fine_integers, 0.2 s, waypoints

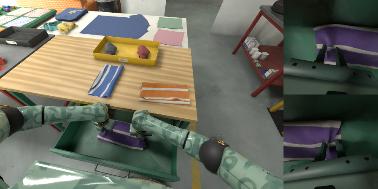R 361 57 713, 0 0 -100, 14 -99 0, 29. L 366 258 711, 0 0 -100, -19 -98 0, 29. Base. Head 10 52. Camera 127 13 1406, 61 11 -79, 17 -99 0
36113,5720,71340,-31295,-2234,-80,2864,36638,25757,71115,-31233,2916,40,2873,0,0,0,1734,9071

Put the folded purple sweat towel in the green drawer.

36135,5573,71312,-31305,-2239,-64,2858,36623,25945,71081,-31229,2910,34,2866,1,-10,0,1730,9072
